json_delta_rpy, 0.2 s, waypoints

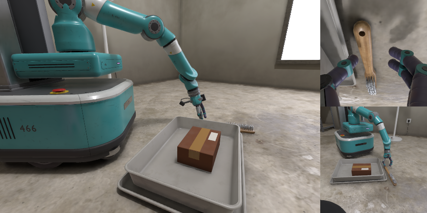R 575 131 44, 34 -11 -93, 31 95 0, 40, tips 0 -28 122, 10 27 124, -10 26 123. Camera 388 -592 333, -4 95 -30, 100 3 -2

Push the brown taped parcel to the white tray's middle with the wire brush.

{"arm": {"position": {"x": -0.7, "y": -1.2, "z": -5.1}, "thumb": {"thumb_x": 0.0, "thumb_y": -1.1, "thumb_z": -0.3}, "index": {"index_x": 0.0, "index_y": 0.5, "index_z": 0.1}, "middle": {"middle_x": 0.0, "middle_y": 0.8, "middle_z": -0.7}}}
